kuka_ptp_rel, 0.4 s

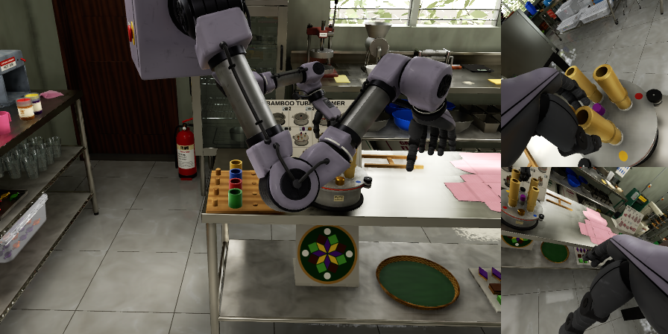R joints 11 30 122 48 -92 -12, 481 -310 413, 0 0 -100, 82 57 0, 96, tips 15 -12 123, 26 105 124, 5 106 125, -16 106 122, -40 102 103. L joints 30 13 66 46 -81 -66, 577 289 228, -1 -1 -100, -50 87 0, 50, tips 15 -14 125, 23 -79 126, 5 -79 125, -11 -40 65, -27 -37 59. Torso joints 706. Base. Camera -158 -1032 806, 29 86 -43, 95 -32 0

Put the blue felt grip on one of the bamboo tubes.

L: PTP_REL {A1 -0.19, A2 0.27, A3 2.40, A4 0.05, A5 -1.58, A6 1.55}
